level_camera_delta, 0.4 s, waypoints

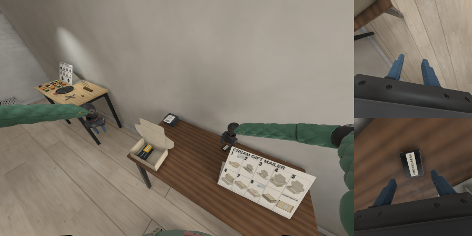R 418 843 596, 0 100 0, 63 0 -77, 78. L -572 673 598, 0 100 0, -94 0 -34, 39. Base. Head 0 41. Camera 905, 0 67 75, 100 0 0

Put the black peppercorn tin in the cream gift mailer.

R505547501500500500500 L500500500 B500500500
